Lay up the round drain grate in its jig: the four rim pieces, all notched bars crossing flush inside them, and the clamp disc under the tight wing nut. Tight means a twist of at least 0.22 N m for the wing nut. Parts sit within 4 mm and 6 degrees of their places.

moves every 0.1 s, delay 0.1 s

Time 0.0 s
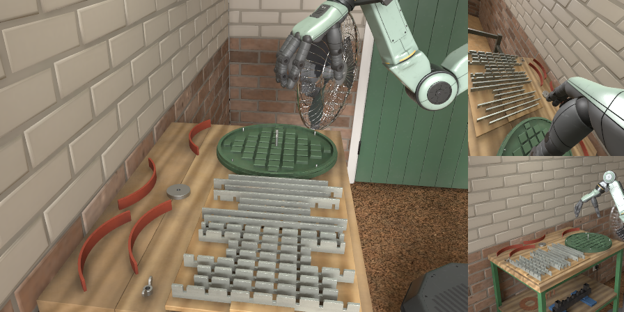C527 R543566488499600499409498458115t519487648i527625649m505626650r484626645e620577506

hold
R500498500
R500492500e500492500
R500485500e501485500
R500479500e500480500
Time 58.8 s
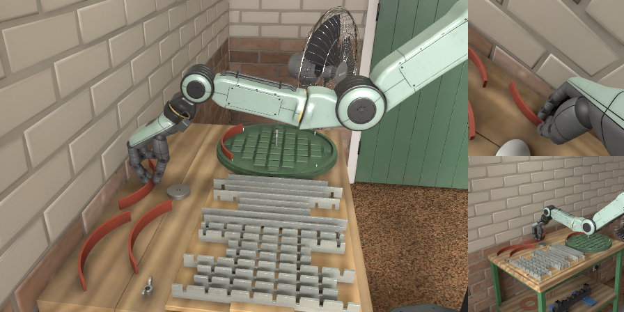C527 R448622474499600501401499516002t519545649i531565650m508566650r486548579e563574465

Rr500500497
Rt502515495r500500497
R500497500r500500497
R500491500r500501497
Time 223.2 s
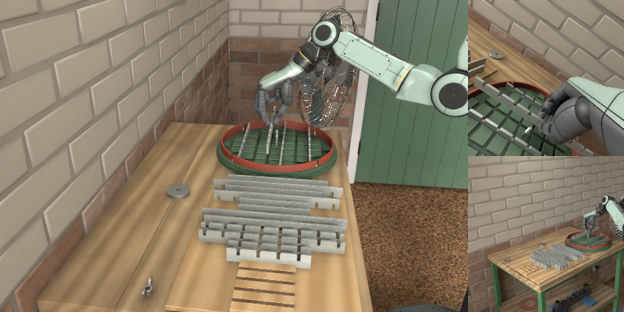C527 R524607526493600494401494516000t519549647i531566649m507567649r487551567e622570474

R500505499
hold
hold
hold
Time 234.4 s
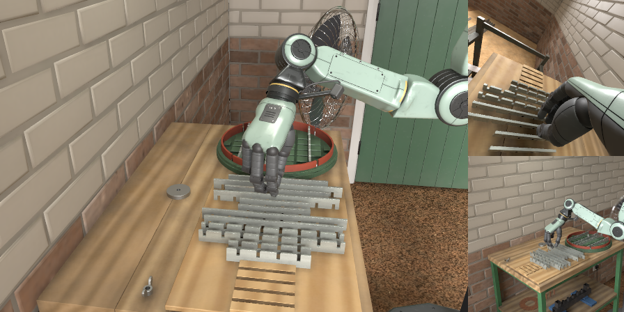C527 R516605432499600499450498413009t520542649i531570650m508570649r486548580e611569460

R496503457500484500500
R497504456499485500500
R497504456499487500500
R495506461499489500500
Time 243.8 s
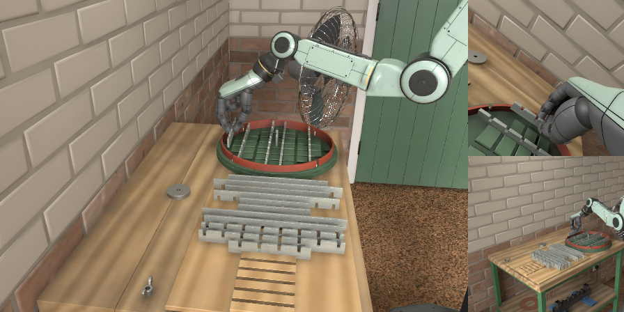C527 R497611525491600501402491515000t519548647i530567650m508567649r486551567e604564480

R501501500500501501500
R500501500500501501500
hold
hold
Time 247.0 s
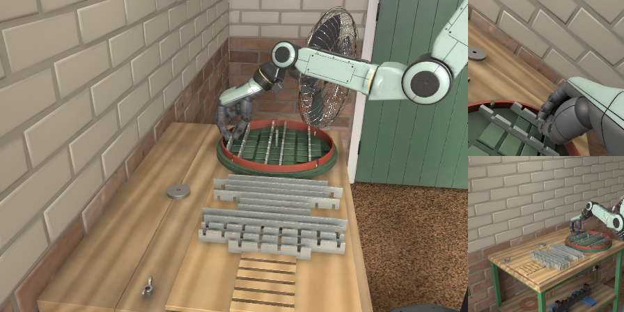C527 R496616525490599500402490517000t519548648i530567650m508567649r486551567e605565479

hold
R500500500
hold
hold
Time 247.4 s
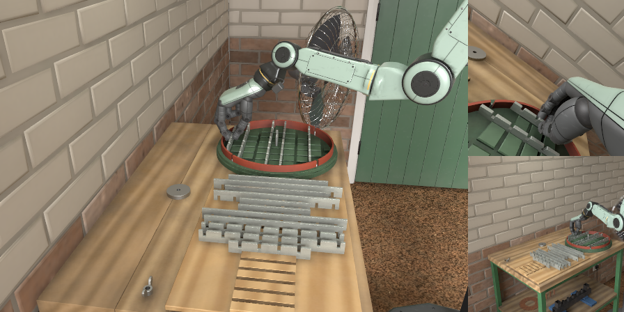C527 R497616525490599500402490517000t519548647i530567650m508567649r486551567e605565479

hold
R500498500
hold
hold
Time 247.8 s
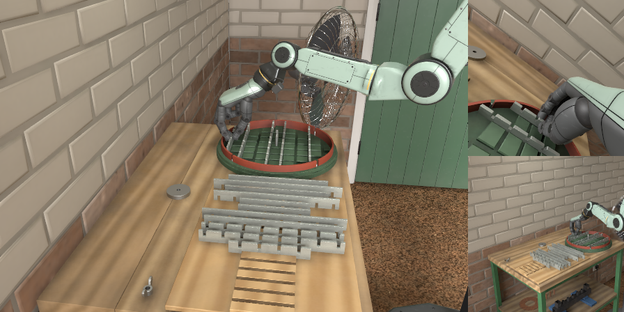C527 R496617525490599500402490517000t519548647i530567650m508567649r486551567e605565479

R500500500
R500501500
hold
R500501500
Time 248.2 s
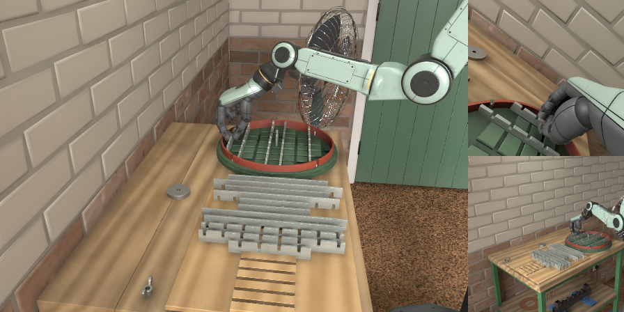C527 R496617525490599500402490517000t519548647i530567650m508567649r486551567e605565480

R500501500
R500501500
hold
R500501500
hold
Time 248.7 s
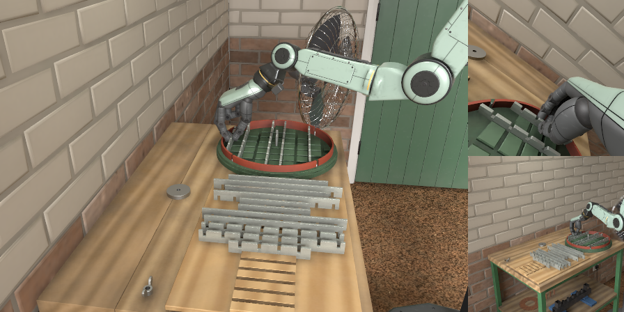C527 R496617525490599501402490517000t519548648i530567650m508567649r486551567e605565480

hold
hold
R500502500t501509497i499495498m500496498
Rt500502500i500499500m500499500
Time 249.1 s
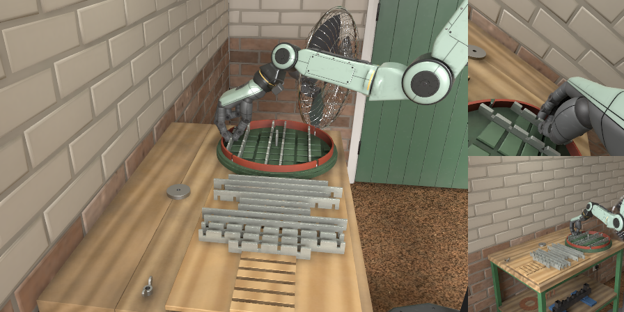C527 R496617525489599501402489517000t519548648i530567650m508567649r486551567e605565479

R500501500t500499500i500501500m500501500
R500501500
Ri500501500m500502500
hold
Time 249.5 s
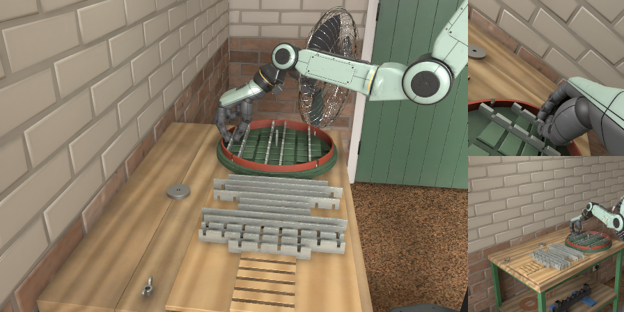C527 R496617525489599501402489517003t519545648i530568650m508567648r486551567e605565479

R501500500
hold
hold
hold
R500497500
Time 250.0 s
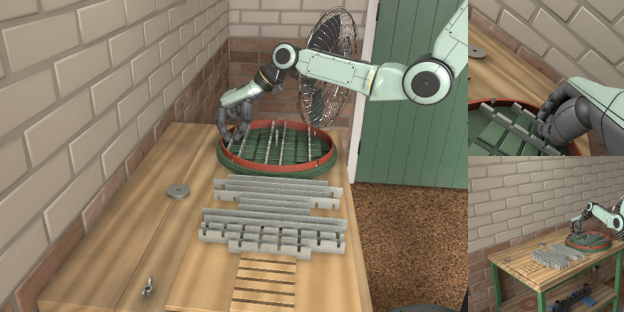C527 R497617525490599501402490517004t519546648i530569650m508569649r486551567e606565479

R499493500t500502499
R499489500
R500486499t500499500m500499500r500499501
R501484496500500499500t500497501m500500501r500498506
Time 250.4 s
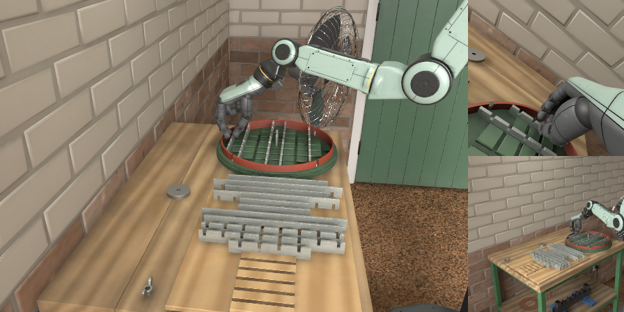C527 R497614525490599500402490517002t519548647i530569650m508569649r486551567e605565479

R502483493499500497500t500496501i500501500r500499507
R501486492499500497500r500499507
R500490493500500497500t500498501m500501500r500499506
R501494495500500497500r500499505
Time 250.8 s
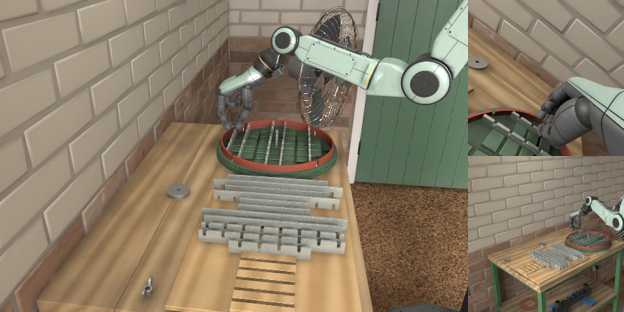C527 R497608522493600500402493517007t519544648i530569650m508569650r486549575e605564479

R502496497500500498500
R501498498
hold
R500500500
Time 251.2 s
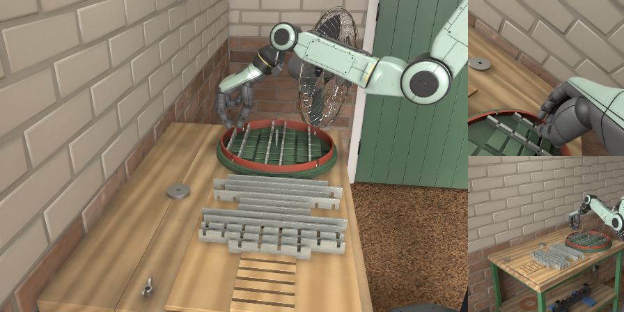C527 R498606521495600500402495517008t519543649i530570650m508570650r486549579e604564479

hold
R500500499
R500499495500498500500
R501499490500496500500
R501500482500493499500
R502500475500490499500
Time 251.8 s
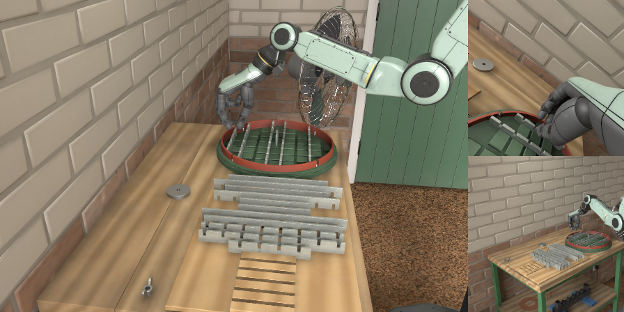C527 R498606520495600500401495515008t519543649i530570650m508570650r486549579e604565478

R503500468500487499500
R504499463500484499500
R505498460499483499500
R505499460499484499500
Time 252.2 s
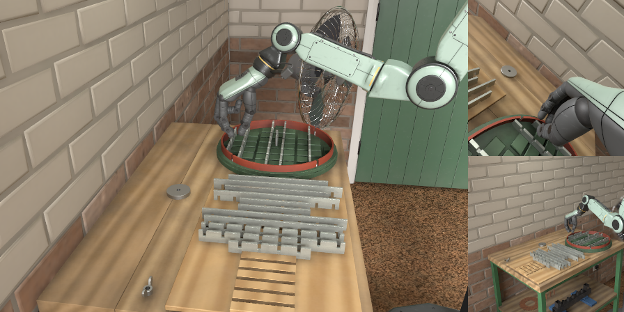C527 R499606505497600500400497495008t519543649i530570650m508570650r486549579e606566475

R504498460500484499500
R504498460500483499500
R506498460499483500500
R508499460499483500500
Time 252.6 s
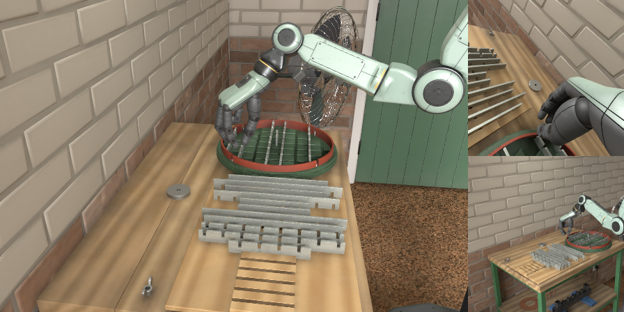C527 R501605487498600500405498470008t519543649i530570650m508570650r486549579e607567471

R509500459499484499500
R507500459499484499500
R506500461499483500500
R507500463499483500500
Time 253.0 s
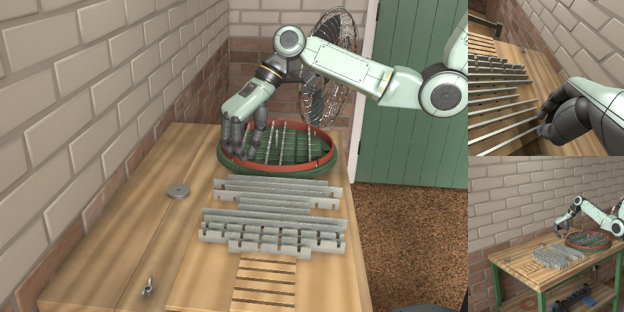C527 R504605469499600499415498447008t519543649i530570650m508570650r486549579e608567467

R509500462499484500500
R510500462500484500500
R511500462500484499500
R512501463499484499500
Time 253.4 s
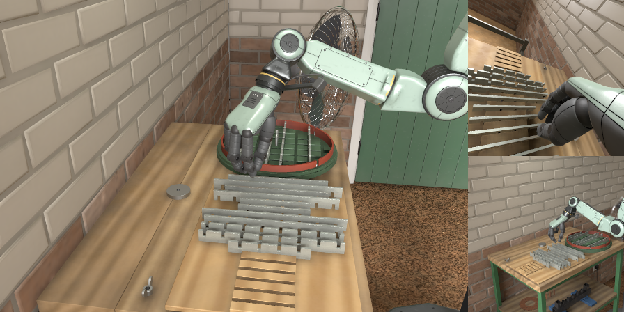C527 R507605454499600499429498429008t519543649i530570650m508570650r486549579e608568464

R511501463499483500500
R511501462499483500500
R509502460499484500500
R507503459499484499500
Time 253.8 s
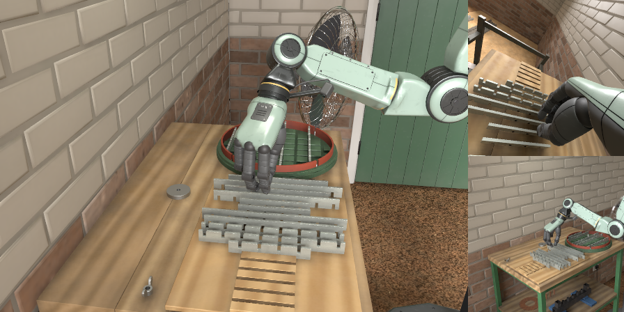C527 R513605435499600499452498412008t519543649i530570650m508570650r486549579e607567460

R502503457500485499500
R498504456500486500500
R496506461499489500500
R497509468499492500500
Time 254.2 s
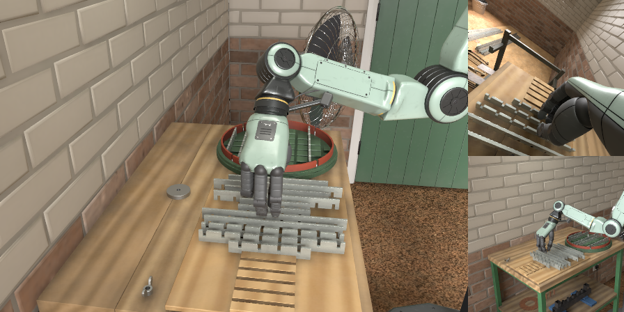C527 R514607416500600499474499403008t519543649i530570650m508570650r486549579e601565455

R498512479499495500500
R498514488499497500500
R499513495
R500511500
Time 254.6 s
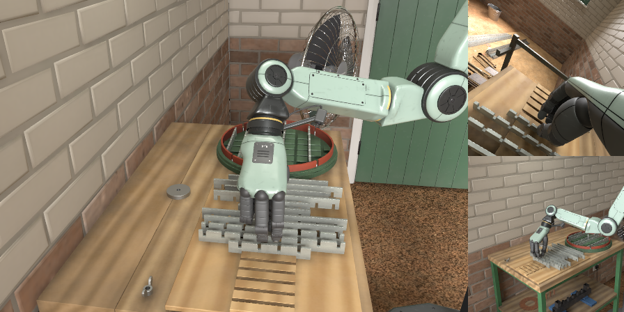C527 R513612406501600499483499401008t519543649i530570650m508570650r486549579e597563451

R500506501
hold
R500500500
hold
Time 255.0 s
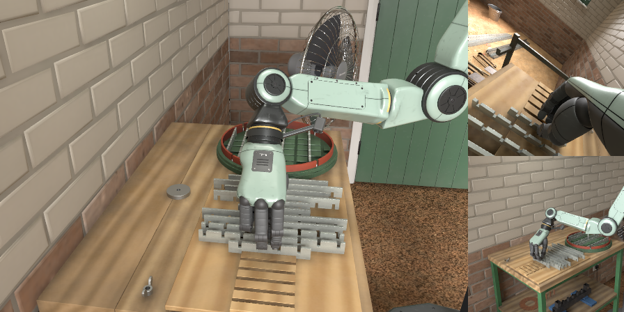C527 R513615405501600498483498401008t519543649i530570650m508570650r486549579e597563451

hold
R500501501
hold
R500502501
R500502502500500501500
R500503501
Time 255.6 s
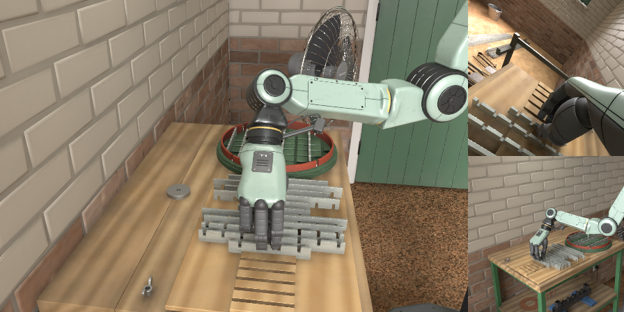C527 R513615406501600498483498401008t519543649i530570650m508570650r486549579e597563451

R500504500
R500505500
R500505500
R500505500
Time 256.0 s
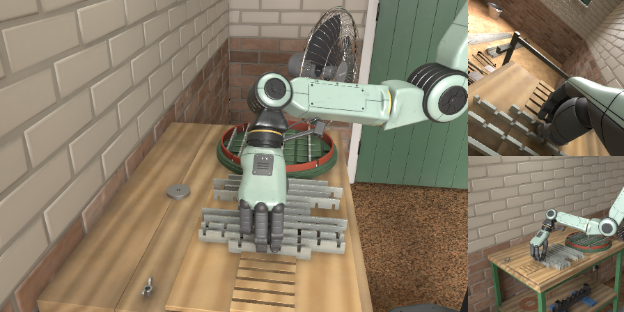C527 R513617406500600498483498401008t519543649i530570650m508570650r486549579e598564451

R500504500
R500502501t501499500
R500501501
R500501500t500499500
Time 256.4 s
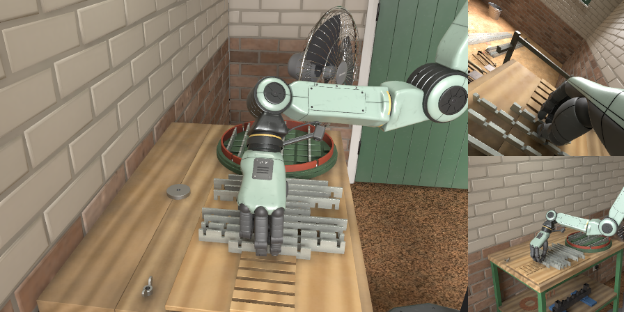C527 R513619406500600498483498401008t519543649i530570650m508570650r486549579e598564451

R500502499
hold
hold
hold
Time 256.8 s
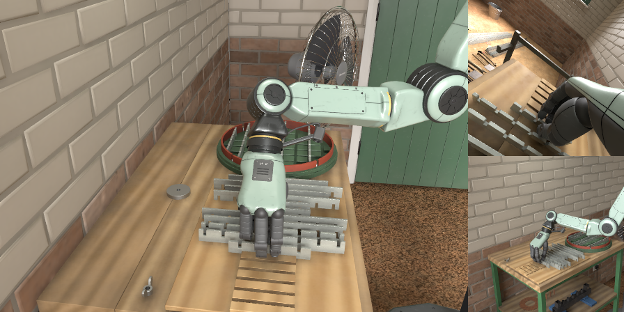C527 R513619406500600498483498401008t519543649i530570650m508570650r486549579e598564451

Rt500501500
R501499501t500505498i500498499m500498499
Rt501511497i499495498m500495498r500500497
R501500500t502516495i499493498m500493497r500500496
Rt502516494i499492497m500492496
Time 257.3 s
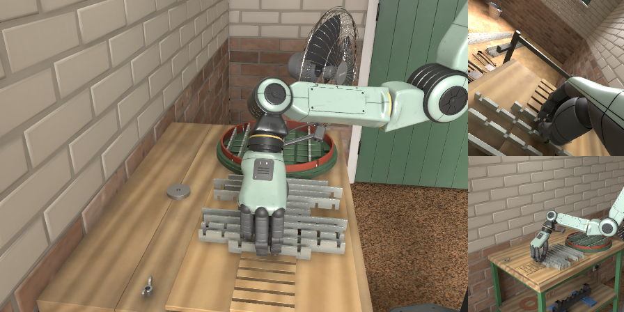C527 R513619406500600498483498401002t520548647i530568649m508568649r486549577e598564452

Rt502514495r500500497
Rt502515495i498491497r500500497
R500499501m499492497r500500497
Rr500501497
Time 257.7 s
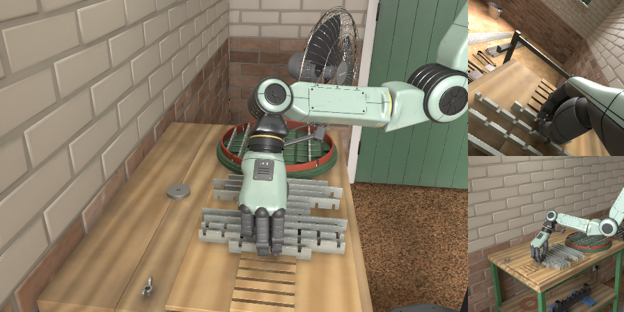C527 R513619406500600498483498401000t520549647i530567649m509568649r486549574e598564452

R500500501
Rt502515494r500501497
hold
Ri499492497r500501497
